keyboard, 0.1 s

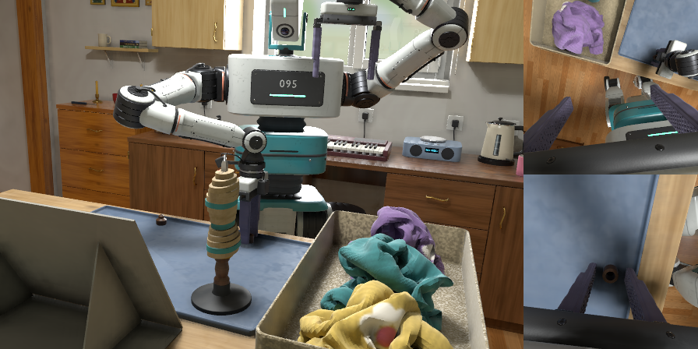R -13 491 1231, 0 100 0, 37 0 93, 48. L 206 59 1253, 0 100 0, -100 0 -7, 128. Base. Camera 514, 1 25 97, 100 -4 0

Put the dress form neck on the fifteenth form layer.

R> x32
